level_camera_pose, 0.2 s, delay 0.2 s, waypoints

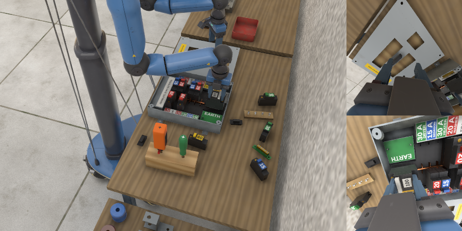R 184 1014 936, 0 100 0, -95 0 30, 43. L 199 979 1244, 0 100 0, 33 0 -95, 60. Base. Camera 1102, 0 78 63, 100 0 0
R546753484500600500405500530043 L550745561500600500533500405060 B500500500

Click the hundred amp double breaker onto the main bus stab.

R546755484500600500405500530034 L550745561501600500533500406060
